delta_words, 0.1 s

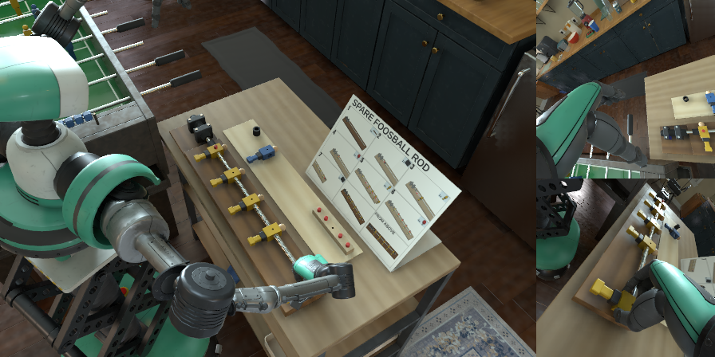R 89 1055 523, 1 100 0, -51 0 86, 15, tips 15 25 124, 15 66 125, 7 45 63, -10 43 56, -22 42 51. L -254 620 1083, 0 100 0, -60 0 -80, 96, tips 15 12 123, 21 -106 124, 4 -106 125, -13 -107 122, -28 -104 102. Base. Camera 1890, 0 77 64, 100 0 0

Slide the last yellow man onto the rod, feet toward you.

R left 2 away 4 close 15t502521494i503480494m500500500r500500500l501500500 L right 0 tipaway 0
